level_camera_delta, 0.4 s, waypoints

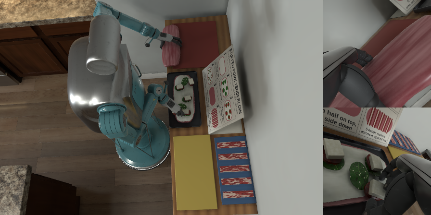R -54 1483 587, 6 100 2, 75 -4 -66, 29, tips 16 17 107, 16 77 108, 6 44 73. L -74 1505 1064, 28 96 -3, -96 28 5, 96, tips 16 21 118, 22 -111 121, 2 -106 122. Base. Camera 2367, -9 92 38, 100 9 0

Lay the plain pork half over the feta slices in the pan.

R499502500500500500492t500506500i500495500m500500501 L500498500500500500500t498495501i500503501m500513501 B500500500
